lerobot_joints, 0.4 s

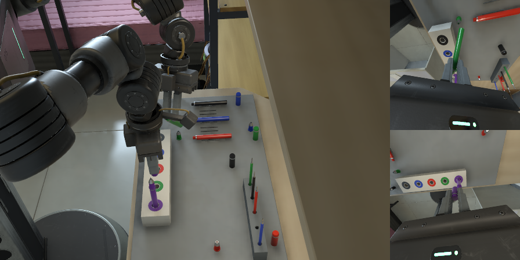R joints 141 50 -128 128 -74 27 -13, 407 -348 1079, 1 1 -100, -9 -100 -1, 14. L joints 106 -13 -97 67 -68 33 52, 480 -161 1039, -20 -31 -93, 81 -58 2, 11. Torso joints 720. Base. Camera 382 -942 1742, 14 70 -70, 97 -24 -4
{"right_j1.pos": 141.2, "right_j2.pos": 49.7, "right_j3.pos": -127.7, "right_j4.pos": 128.3, "right_j5.pos": -73.5, "right_j6.pos": 26.6, "right_j7.pos": -12.9, "right_grip.pos": 13, "left_j1.pos": 106.3, "left_j2.pos": -13.0, "left_j3.pos": -96.7, "left_j4.pos": 66.5, "left_j5.pos": -68.4, "left_j6.pos": 32.8, "left_j7.pos": 51.5, "left_grip.pos": 10, "t1.pos": 719.9, "forward.pos": 0.0, "left.pos": 0.0, "turn_left.pos": 0.0}

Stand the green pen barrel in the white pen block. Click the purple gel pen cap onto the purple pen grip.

{"right_j1.pos": 143.9, "right_j2.pos": 51.8, "right_j3.pos": -128.0, "right_j4.pos": 129.6, "right_j5.pos": -75.6, "right_j6.pos": 28.5, "right_j7.pos": -22.0, "right_grip.pos": 0, "left_j1.pos": 87.7, "left_j2.pos": -6.1, "left_j3.pos": -78.6, "left_j4.pos": 92.0, "left_j5.pos": -54.1, "left_j6.pos": -6.0, "left_j7.pos": 91.0, "left_grip.pos": 0, "t1.pos": 720.0, "forward.pos": 0.1, "left.pos": 0.0, "turn_left.pos": 0.0}
